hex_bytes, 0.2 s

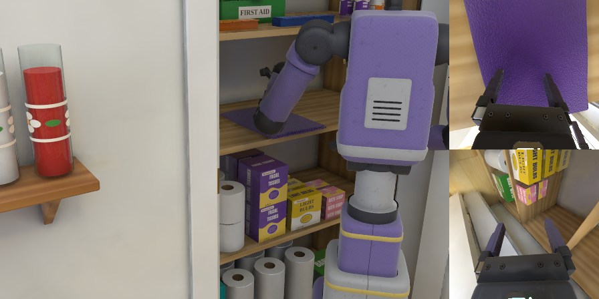R 386 537 1396, -15 81 56, -45 -56 70, 68. L 148 436 1519, -14 86 50, 96 0 27, 68. Camera 1357, 0 34 94, 100 0 0

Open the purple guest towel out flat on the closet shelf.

7FF80080080080080100089A8E87E482B7607B6000
